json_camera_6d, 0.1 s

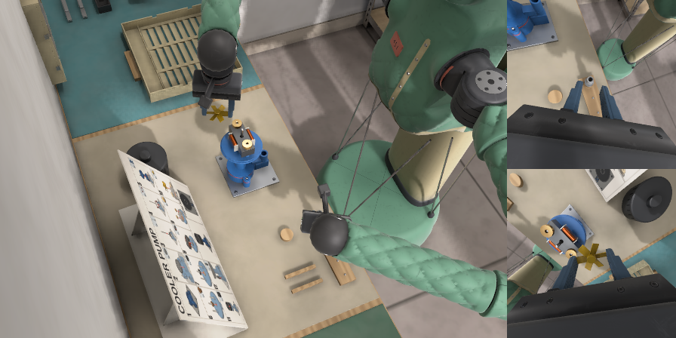R -88 -143 1349, -5 53 85, -100 -7 -2, 53. L 171 118 1367, 4 -10 99, 99 13 -3, 32. Base. Camera 1306, 5 -53 -85
{"right": {"position": [-0.088, -0.143, 1.349], "rotation": [-0.056, 0.847, -0.529, -0.997, -0.075, -0.015], "gripper": 0.053}, "left": {"position": [0.171, 0.118, 1.367], "rotation": [0.127, -0.987, -0.100, 0.991, 0.130, -0.026], "gripper": 0.032}, "base": [0.000, 0.000, 0.000]}

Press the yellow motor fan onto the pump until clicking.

{"right": {"position": [-0.045, -0.130, 1.331], "rotation": [-0.055, 0.847, -0.528, -0.997, -0.072, -0.013], "gripper": 0.042}, "left": {"position": [0.171, 0.118, 1.367], "rotation": [0.126, -0.987, -0.099, 0.991, 0.130, -0.026], "gripper": 0.032}, "base": [0.000, 0.000, 0.000]}
